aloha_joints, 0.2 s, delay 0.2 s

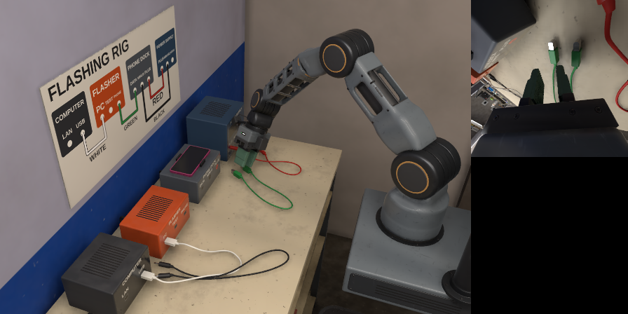R joints 27 46 93 37 49 -28, 541 -152 58, 20 41 -89, -40 -80 -46, 24. Torso joints 497. Base. Camera 161 939 871, 29 -77 -57, -94 -35 0
[0.477, 0.796, 1.622, 0.652, 0.847, -0.483, 0.25, 0.497, 0.000, 0.000, 0.000]

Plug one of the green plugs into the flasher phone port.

[0.481, 0.853, 1.609, 0.676, 0.811, -0.520, 0.25, 0.497, 0.000, 0.000, 0.000]
